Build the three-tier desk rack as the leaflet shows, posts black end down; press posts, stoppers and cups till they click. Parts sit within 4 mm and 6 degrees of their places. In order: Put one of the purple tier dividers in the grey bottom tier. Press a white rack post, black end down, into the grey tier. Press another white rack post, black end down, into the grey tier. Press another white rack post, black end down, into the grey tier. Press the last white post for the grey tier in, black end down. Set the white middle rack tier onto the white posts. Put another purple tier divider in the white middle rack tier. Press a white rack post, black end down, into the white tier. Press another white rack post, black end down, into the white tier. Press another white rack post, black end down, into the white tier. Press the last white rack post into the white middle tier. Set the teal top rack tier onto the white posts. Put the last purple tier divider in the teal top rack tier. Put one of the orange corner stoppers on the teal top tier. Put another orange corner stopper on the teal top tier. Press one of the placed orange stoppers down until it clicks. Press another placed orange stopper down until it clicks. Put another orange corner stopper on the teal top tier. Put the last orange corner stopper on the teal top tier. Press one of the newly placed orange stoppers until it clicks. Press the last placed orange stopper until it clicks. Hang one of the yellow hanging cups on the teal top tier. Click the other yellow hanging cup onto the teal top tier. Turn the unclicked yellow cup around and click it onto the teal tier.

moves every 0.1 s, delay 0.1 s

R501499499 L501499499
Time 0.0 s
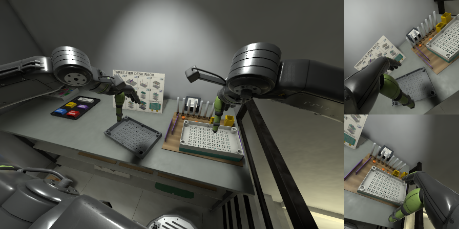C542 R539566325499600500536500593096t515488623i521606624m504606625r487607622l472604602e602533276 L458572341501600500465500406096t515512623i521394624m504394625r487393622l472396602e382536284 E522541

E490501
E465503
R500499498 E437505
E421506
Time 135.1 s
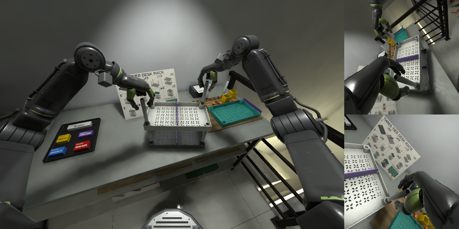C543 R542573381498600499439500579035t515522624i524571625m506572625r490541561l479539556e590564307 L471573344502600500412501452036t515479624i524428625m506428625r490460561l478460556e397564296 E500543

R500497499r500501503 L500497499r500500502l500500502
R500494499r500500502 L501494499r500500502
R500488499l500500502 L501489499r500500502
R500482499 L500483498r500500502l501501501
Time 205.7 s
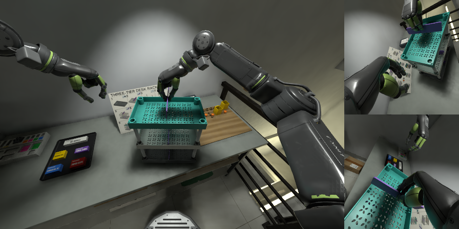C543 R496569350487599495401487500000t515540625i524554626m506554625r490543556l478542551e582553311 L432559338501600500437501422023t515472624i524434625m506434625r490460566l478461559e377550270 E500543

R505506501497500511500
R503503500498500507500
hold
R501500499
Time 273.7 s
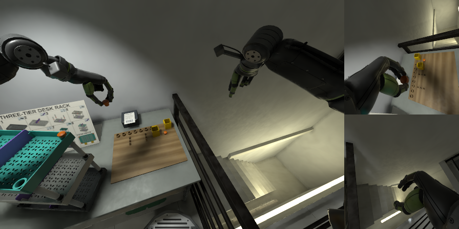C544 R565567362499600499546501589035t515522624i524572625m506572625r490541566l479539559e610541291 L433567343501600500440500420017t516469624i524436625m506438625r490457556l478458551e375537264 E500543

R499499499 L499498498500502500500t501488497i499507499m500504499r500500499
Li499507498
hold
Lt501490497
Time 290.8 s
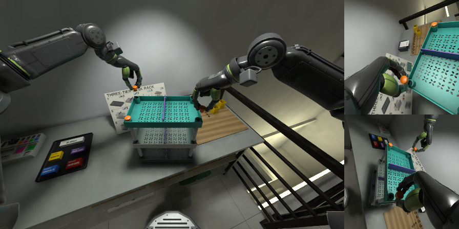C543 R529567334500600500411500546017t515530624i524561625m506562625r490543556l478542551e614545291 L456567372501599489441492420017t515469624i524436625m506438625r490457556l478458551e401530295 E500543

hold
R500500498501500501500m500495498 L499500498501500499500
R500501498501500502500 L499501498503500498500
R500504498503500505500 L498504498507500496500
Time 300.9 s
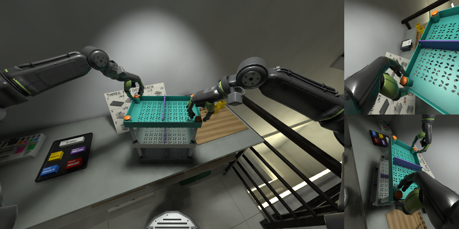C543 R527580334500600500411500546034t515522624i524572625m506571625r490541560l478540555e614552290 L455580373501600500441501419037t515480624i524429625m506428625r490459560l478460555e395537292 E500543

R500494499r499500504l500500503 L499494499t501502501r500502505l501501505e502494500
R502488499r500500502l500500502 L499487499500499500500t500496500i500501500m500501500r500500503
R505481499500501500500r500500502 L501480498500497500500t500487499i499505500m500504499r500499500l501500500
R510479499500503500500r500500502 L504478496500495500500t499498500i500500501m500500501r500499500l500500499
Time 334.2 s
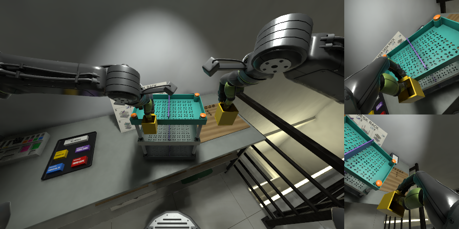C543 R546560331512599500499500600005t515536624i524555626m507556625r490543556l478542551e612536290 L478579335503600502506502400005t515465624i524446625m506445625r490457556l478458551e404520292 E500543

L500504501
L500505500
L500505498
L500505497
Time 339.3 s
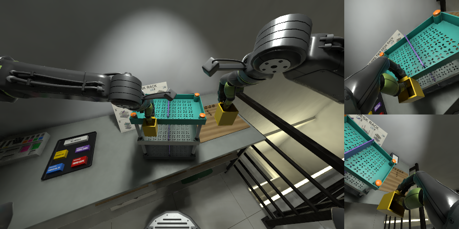C543 R546560331512599500499500600005t516536624i524555626m507556625r490543556l478542551e612536290 L478583336503600502506502400005t515466624i524446625m506445625r490457556l478458551e404521293 E500543

hold
hold
L498501499
L497502499
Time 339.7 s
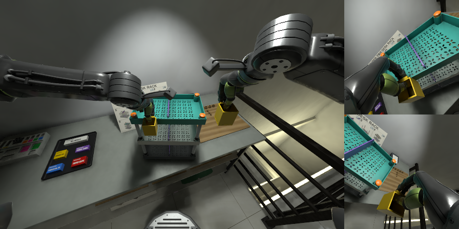C543 R546560331512599500499500600005t516536624i524555626m507556625r490543556l478542551e612536290 L478583336503600502506502400005t515466624i524446625m506445625r490457556l478458551e404521293 E500543

hold
hold
hold
L502499498
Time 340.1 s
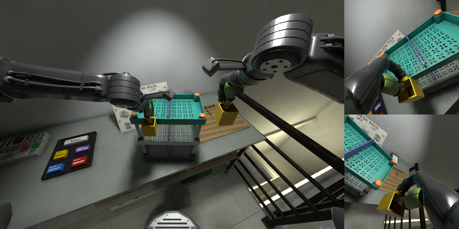C543 R546560331512599500499500600005t516536624i524555626m507556625r490543556l478542551e612536290 L477583336503600502506502400005t515466624i524446625m506445625r490457556l478458551e403522293 E500543

L504498498
L503499498
L500501499
L499503499
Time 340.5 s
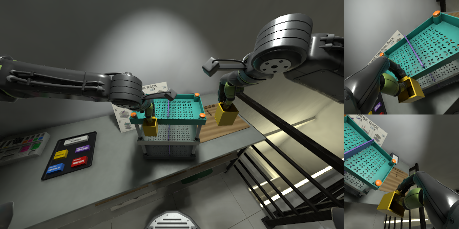C543 R546560331512599500499500600005t516536624i524555626m507556625r490543556l478542551e612536290 L478584336503600502506502400005t515466624i524446625m506445625r490457556l478458551e404522293 E500543

L499504499
L500504498
L500505498
hold
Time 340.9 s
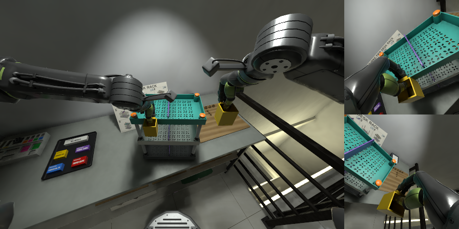C543 R546560331512599500499500600005t516536624i524555626m507556625r490543556l478542551e612536291 L478584336503600503506503400005t515465624i524446625m506445625r490457556l478458551e404522294 E500543

L499505499
hold
Lt503485495m499506498
hold
L499506498
L499508498
hold
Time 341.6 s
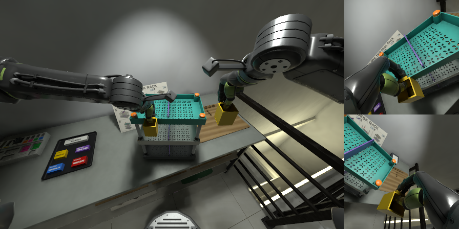C543 R546560332512599500499500600005t516536624i524555626m507556625r490543556l478542551e612536291 L478585336503600503506503400005t515465624i524446625m506445625r490457556l478458551e404522294 E500543

hold
hold
L499503499
Rt504517494 L499499498
L499496498
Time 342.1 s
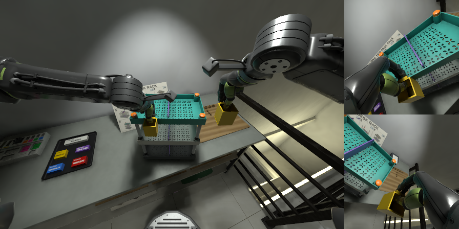C543 R546560332512599500499500600005t516536624i524555626m507556625r490543556l478542551e612536291 L478584336503600502506502400005t515465624i524446625m506445625r490457556l478458551e404522294 E500543

L499495498
L499495498
hold
hold
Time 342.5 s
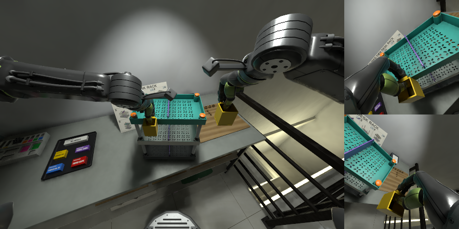C543 R546560331512599500499500600005t516535624i524555626m507556625r490543556l478542551e612536290 L478583336503600502506502400005t515466624i524446625m506445625r490457556l478458551e404522293 E500543

hold
L500497500
L500494499
L499489498
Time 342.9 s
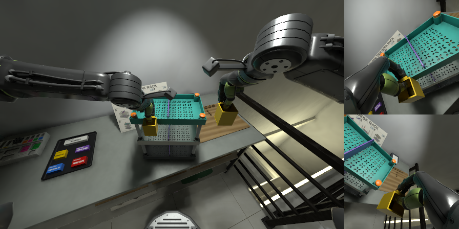C543 R546560331512599500499500600005t516535624i524555626m507556625r490543556l478542551e612536290 L478582336503600502506502400005t515466624i524446625m506445625r490457556l478458551e404521293 E500543

L498486498
L499488497
L499492495501501500500
L499497495
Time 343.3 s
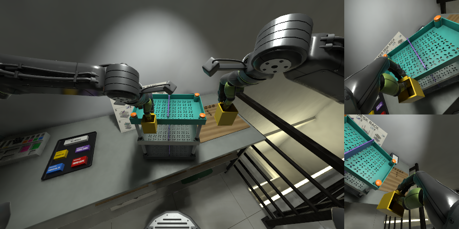C543 R546560331512599500499500600005t516535624i524555626m507556625r490543556l478542551e612536290 L478577335503600503506503400005t515466624i524446625m506445625r490457556l478458551e403520291 E500543

L499500496501501500500
L500501497
hold
hold
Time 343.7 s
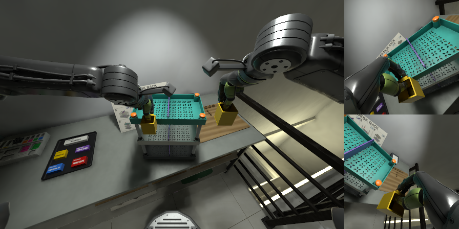C543 R546560331512599500499500600005t516535624i524555626m507556625r490543556l478542551e612536290 L478578334503600504505503400005t515466624i524446625m506445625r490457556l478458551e403520291 E500543

hold
L499500502
L498501505
L498502505
L499502504e503499501
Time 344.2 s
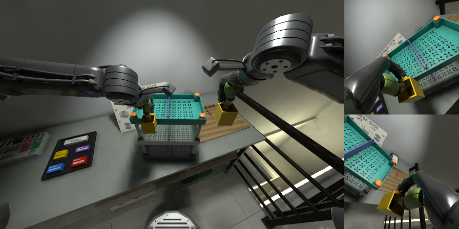C543 R546560331512599500499500600005t516535624i524555626m507556625r490543556l478542551e612536290 L477579336503600504505503400005t515466624i524446625m506445625r490457556l478458551e403521292 E500543

L500502503
L500502502
L500504500
L500505500
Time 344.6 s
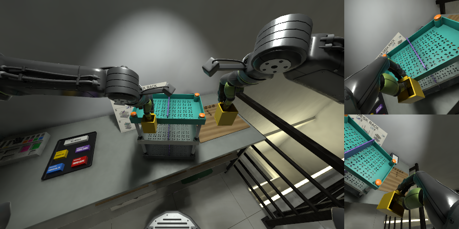C543 R546560331512599500499500600005t516535624i524555626m507556625r490543556l478542551e612536290 L478580337503600503505503400005t515466624i524446625m506445625r490457556l478458551e403521292 E500543

L500506498
L500505497
Rt502517494m499494498 L499503497
hold
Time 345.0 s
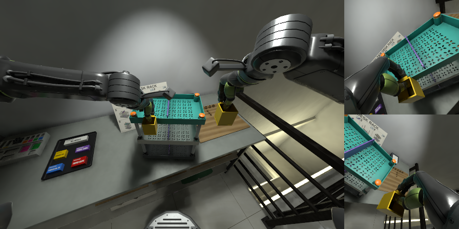C543 R546560331512599500499500600005t516535624i524555626m506556625r490543556l478542551e612536290 L478583336503600503505503400005t515465624i524446625m506445625r490457556l478458551e403522293 E500543

hold
Lt501485495
hold
L499499500
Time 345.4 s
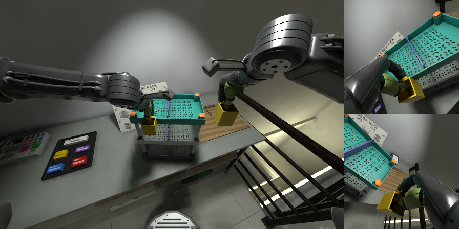C543 R546560331512599500499500600005t516536624i524555626m506556626r490543556l478542551e612536290 L477583336503600504505503400005t515465624i524446625m506445626r490457556l478458551e403522293 E500543

L499500500
L499503500
L499505499
L500506499
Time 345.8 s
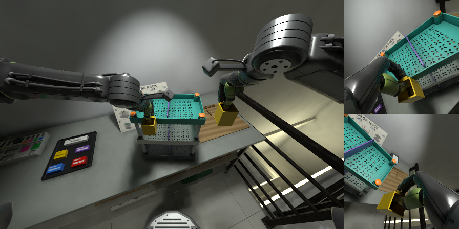C543 R546560331512599500499500600005t516536624i524555626m506556626r490543556l478542551e612536290 L477584337503600504505504400005t515465624i524446625m506445625r490457556l478458551e403523293 E500543

L500506499
L500505498500500501500
hold
L499501499
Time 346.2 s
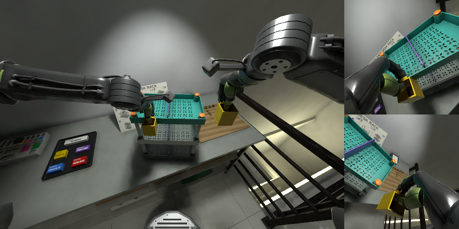C543 R546560331512599500499500600005t516536624i524555626m506556626r490543556l478542551e612536291 L477584337502600505505504400005t514465624i524446625m506445625r490457556l478458551e403523294 E500543

L499498499
L500495499
L500493499
hold
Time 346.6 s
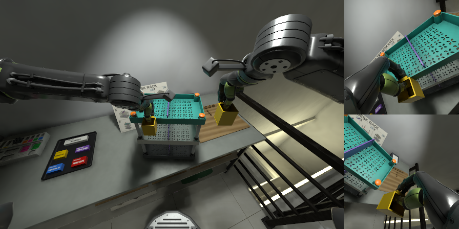C543 R546560331512599500499500600005t516536624i524555626m506556626r490543556l478542551e612536290 L477583337502600504505504400005t514465624i524446625m506445625r490457556l478458551e403522293 E500543

hold
hold
hold
L499494499
L499489499
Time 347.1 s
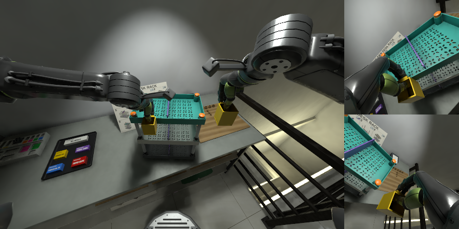C543 R546560331512599500499500600005t516536624i524555626m506556626r490543556l478542551e612536290 L477583337502600504505504400005t514465624i524446625m506445626r490457556l478458551e403522293 E500543

L500483499
Ri497490495m500493496 L500480498e500490494
L500478498t502485495i498509496m500507496e500489493
L500480498
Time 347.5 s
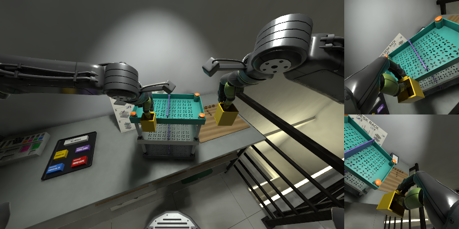C543 R546560331512599500499500600005t516535624i524555625m506556625r490543556l478542551e612536290 L477575337502600504505504400005t514465624i524446625m506445626r490457556l478458551e403518290 E500543

L500487499
L499495499
hold
hold
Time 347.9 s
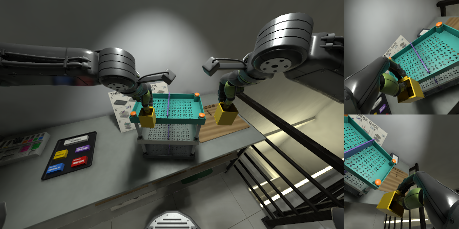C543 R546560331512599500499500600005t516536624i523555625m507556625r490543556l478542551e612536290 L477571337502600504505504400005t514466624i525447625m506445625r490457556l478458551e403517289 E500543

hold
L501511498
L501521498
L500519499
L500512500
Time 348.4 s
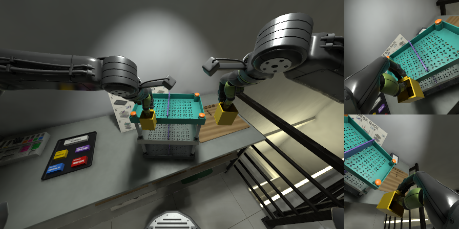C543 R546560331512599500499500600005t516536624i523555625m507556625r490543556l478542551e612536290 L477577337502600504505504400005t514466624i525447625m506445625r490457556l478458551e403519291 E500543

L500508499
L500507499
L500507499
L500507499
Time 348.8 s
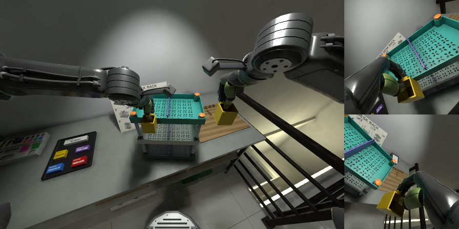C543 R546560331512599500499500600005t516536624i523555625m507556625r490543556l478542551e612536290 L478581337502600504505504400005t515466624i525447625m506445625r490457556l478458551e404521293 E500543

Lt503485495i497508497
hold
hold
L499500498
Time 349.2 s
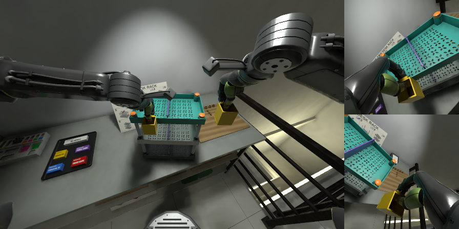C543 R546560331512599500499500600005t516536624i523555625m507556625r490543556l478542551e612536290 L478582337502600504505504400005t515466624i524446625m506445625r490457556l478458551e404522293 E500543

L498502499
L499505499
L499506499e501500501
L500506499
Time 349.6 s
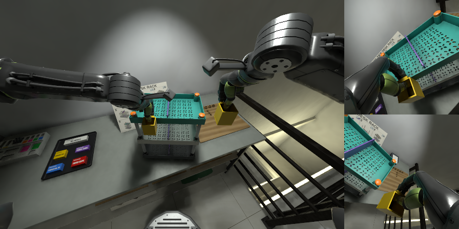C543 R546560331512599500499500600005t516536624i523555625m507556625r490543556l478542551e612536290 L478584337502600504505504400005t515466624i523446625m506445625r490457556l478458551e404522293 E500543

L500507499
L499507499
Rt502517494i498490497
hold
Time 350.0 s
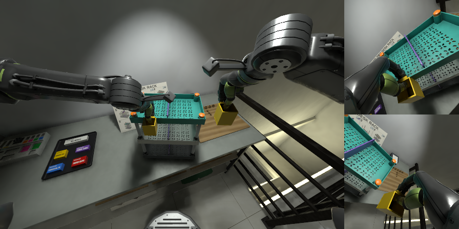C543 R546560332512599500499500600005t516536624i523555625m507556625r490543556l478542551e612536291 L478585338502600505505505400005t515466624i523446625m506445625r490457556l478458551e404522294 E500543

hold
L499502499
L500499498
L500499499
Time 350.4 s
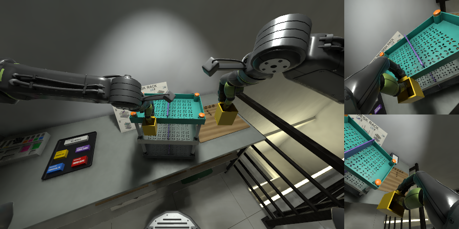C543 R546560332512599500499500600005t516536624i524555626m507556625r490543556l478542551e612536291 L477584337502600504505504400005t515466624i523446625m506445625r490457556l478458551e404522294 E500543

hold
hold
L500497498
L500496498
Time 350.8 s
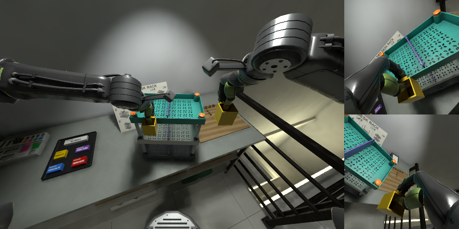C543 R546560331512599500499500600005t516536624i524555626m507556625r490543556l478542551e612536290 L478584337502600504505504400005t515466624i523446625m506445625r490457556l478458551e404522293 E500543

hold
hold
hold
L499500499t503477491i497512495m499510495
L499501500t504472488i497515493m499512493
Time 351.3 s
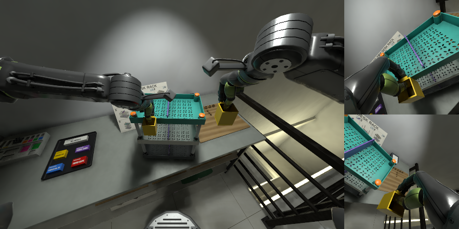C543 R546560331512599500499500600005t516536624i524555626m507556625r490543556l478542551e612536290 L478584337502600504505504400005t515466624i523446625m506445625r490457556l478458551e404522293 E500543

L499503499t504471488m500513494
L500504499i497515493
L500505498
L500507498
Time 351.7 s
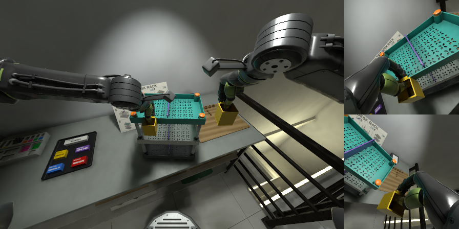C543 R546560331512599500499500600005t516536624i524555626m507556625r490543556l478542551e612536291 L478584337502600504505504400004t515465624i525447625m509446625r490457556l478458551e404522294 E500543

L500509498
L500511498
hold
hold
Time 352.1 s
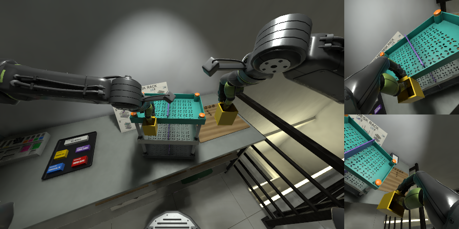C543 R546560332512599500499500600005t516536624i524555626m507556625r490543556l478542551e612536291 L478585338502600505505505400004t515465624i525447625m509446625r490457556l478458551e404523294 E500543

hold
L499506499
L499501499
L500499499
L500497498
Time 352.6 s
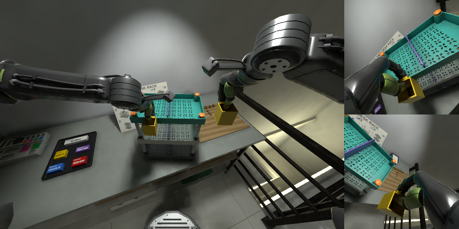C543 R546560332512599500499500600005t516536624i524555626m507556625r490543556l478542551e612536291 L477584337502600504505504400004t516466624i525447625m509446625r490457556l478458551e404523294 E500543

L500495498t503470487i495513494m496512493
L500495499
L500496499
hold
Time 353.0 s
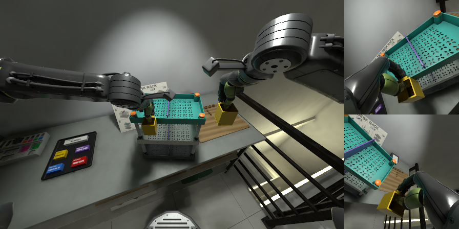C543 R546560331512599500499500600005t516536624i524555626m507556625r490543556l478542551e612536290 L478583337502600504505504400004t514465624i524447625m504446625r490457556l478458551e404522293 E500543

Li497515494m502513493
hold
hold
L500501499
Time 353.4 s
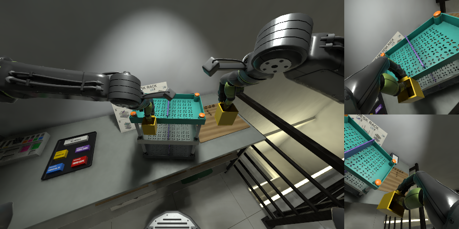C543 R546560331512599500499500600005t516536624i524555626m507556625r490543556l478542551e612536290 L478583337502600504505504400004t516466624i526448625m509446625r490457556l478458551e404522293 E500543

L500503499
hold
L499501499
hold
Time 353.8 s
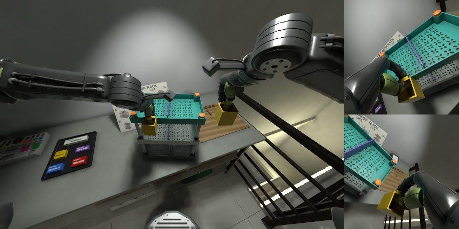C543 R546560331512599500499500600005t516536624i524555626m507556625r490543556l478542551e612536290 L478584337502600504505504400004t516466624i526448625m509446625r490457556l478458551e404523293 E500543

hold
Lt501477491i495510495m497510495
Lt500492498i498503499m499503499
Rt501517494m499494497 Lt500501500i501499500m500499500
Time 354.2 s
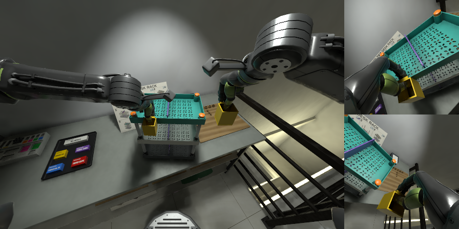C543 R546560331512599500499500600005t516536624i524555626m507556625r490543556l478542551e612536290 L477584337502600504505504400005t516466624i525447625m509446625r490457556l478458551e404523293 E500543

Lt500503500i502497500m501497500
L500499498t500505500i501495500m501495500
Lt500510500i500486500m500487500r500502503l501502502
Lt500508500i500488500m498489500r500502506l500501503
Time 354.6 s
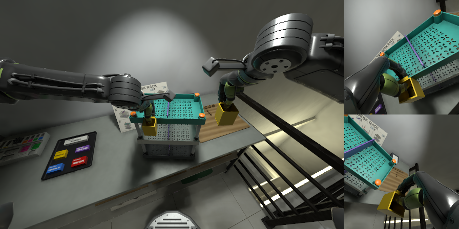C543 R546560331512599500499500600005t515536624i524555626m506556625r490543556l478542551e612536290 L477584337502600504505504400017t516472625i527440625m510439625r490458557l478458551e404523293 E500543

Lt500502500i498492500m498493500r500502506l501502505
Lm497499500r500500502l500501503
Li498500500r500500502l501502503
L499498499t499499500r500500502l501501503
